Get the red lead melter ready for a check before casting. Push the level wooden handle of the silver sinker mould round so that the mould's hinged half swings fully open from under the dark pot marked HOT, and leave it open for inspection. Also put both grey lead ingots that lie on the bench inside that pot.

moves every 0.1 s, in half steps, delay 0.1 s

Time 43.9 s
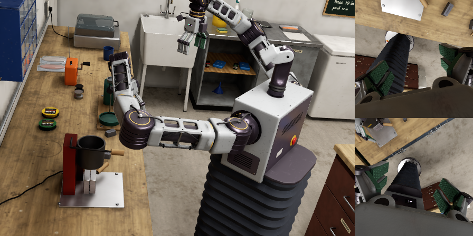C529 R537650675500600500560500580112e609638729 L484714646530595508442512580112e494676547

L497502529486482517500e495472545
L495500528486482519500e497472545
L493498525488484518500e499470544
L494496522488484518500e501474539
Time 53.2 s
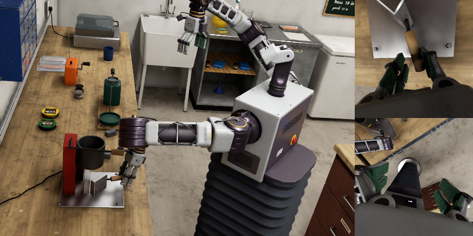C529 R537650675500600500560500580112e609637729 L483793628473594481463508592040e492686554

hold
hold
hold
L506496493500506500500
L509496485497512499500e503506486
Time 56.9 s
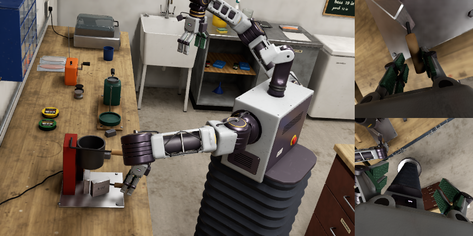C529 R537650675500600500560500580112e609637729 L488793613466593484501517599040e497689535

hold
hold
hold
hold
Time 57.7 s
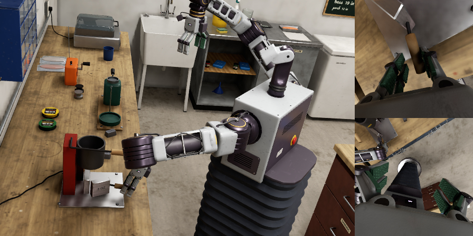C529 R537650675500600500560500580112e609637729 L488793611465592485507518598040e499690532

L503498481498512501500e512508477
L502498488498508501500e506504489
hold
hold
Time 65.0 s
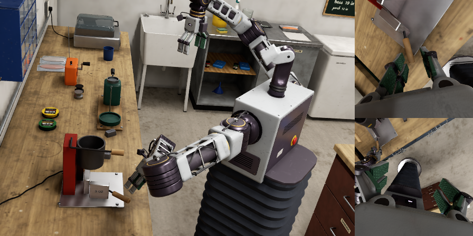C529 R537649675500600500560500580112e609638729 L494777599457590500547522585040e517689505

L501486549500494496500e452492555
L497488554502492495500e453492559
L494490557503490492503
L486488560502490490500
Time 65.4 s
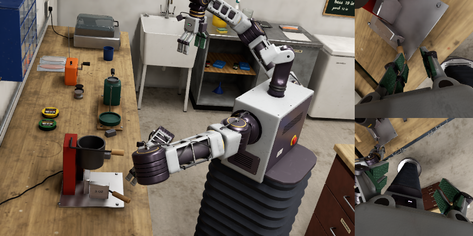C529 R537650675500600500560500580112e609637729 L494774610460592499544520587040e508688516

L481488562502490490504
L478488566503490492500
L475488569503490492500
L473488570504488490500e471492569
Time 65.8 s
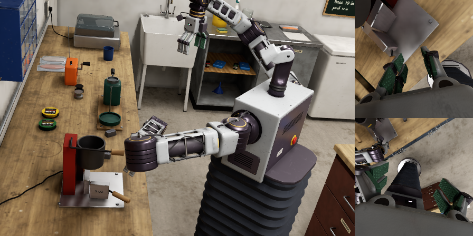C529 R537649675500600500560500580112e609637729 L490773624467594497538516591045e500687530

L473488570504488490503e474490572
L470490572504488490500
L468490572504488490500
L467490571502488490500
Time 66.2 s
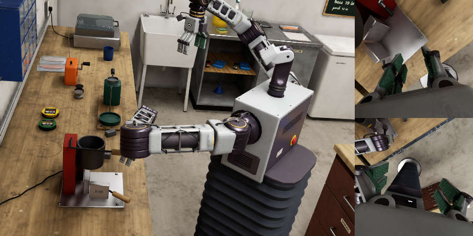C529 R537650675500600500560500580112e609638729 L483771639475597497531511595048e494686545

L468490568503486492504
L466494569505486491500
L462498568504488490500e494508568
L456502566504490490500e496508573
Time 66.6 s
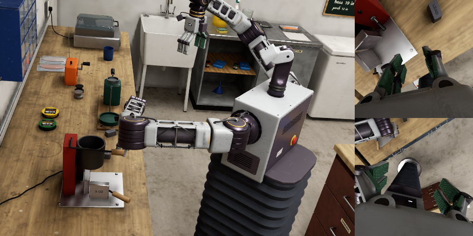C529 R537649675500600500560500580112e609637729 L475770655483599497521507597052e491687559

L454504565505488491503e500512572
L456510560504488494500
L456516556504490494500
L459524548504490494500
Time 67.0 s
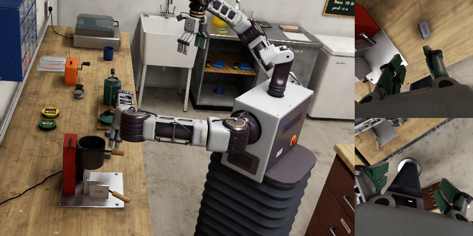C529 R537650675500600500560500580112e609638728 L466771667491600498514504599055e491690574

L463530542502492495500
L469536535502492495500
L475540528503494497500
L484544518504494498500
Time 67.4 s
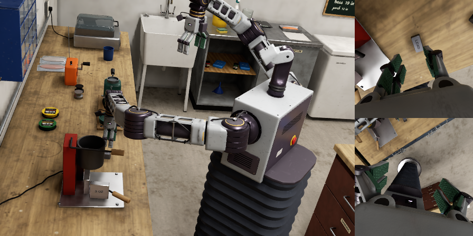C529 R537649675500600500560500580112e609637728 L457778678497600498507502600055e494696588

L490546513502496499500e519528544
L496546506502498499500e516526539
L499542503
L499542498500498500500
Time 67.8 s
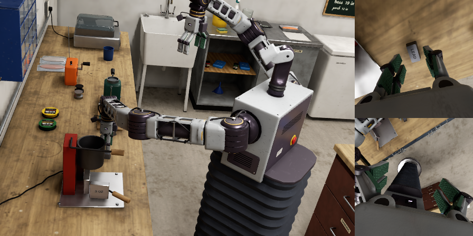C529 R537649675500600500560500580112e609637729 L453789683500600500503500600055e497702596

L500534500
L502526499
L501518497
L504510498
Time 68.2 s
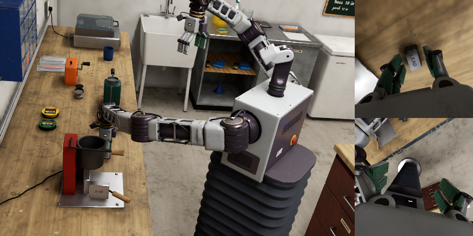C529 R537649675500600500560500580112e609637729 L452797683501600500502500600055e500706599

L506506498
L504500498
hold
hold
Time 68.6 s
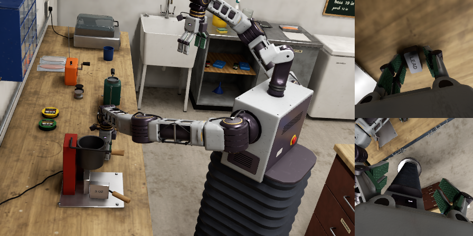C529 R537649675500600500560500580112e609637729 L452800683501600500502500600055e500708600

hold
hold
hold
L503494497
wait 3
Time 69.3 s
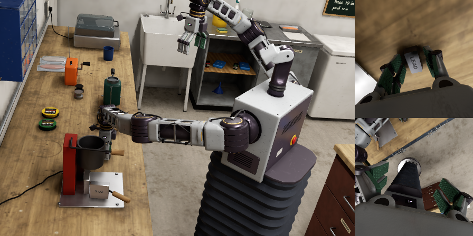C529 R537649675500600500560500580112e609637729 L452800682500600500502500600055e500707599

L504496500500500500463
R504498500
L504496498
hold
hold
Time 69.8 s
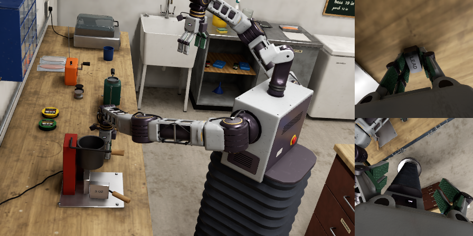C529 R537650675500600500560500580112e609637729 L452800683501600500502500600031e500708600

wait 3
L502492499
L502486499
L504478498
L504470498501500502500
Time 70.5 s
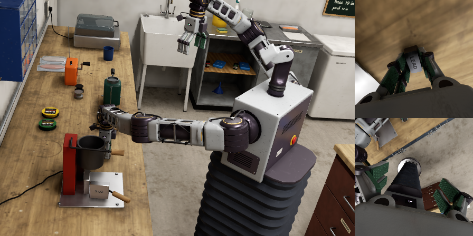C529 R537650675500600500560500580112e609637729 L452799683501600500502500600032e500707600

L504462498
L504454500
L504448500e495478504
L506444499e494474501
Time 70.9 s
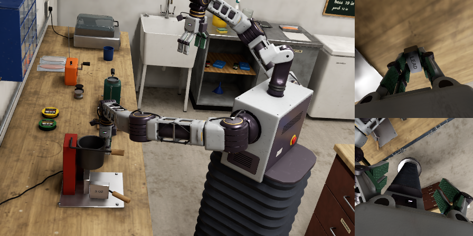C529 R537650675500600500560500580112e609637729 L452792683500600500502500600032e498704597

L504438494e492474497
L501432493e493474494
L503426492e492472492
L507426491e493470490
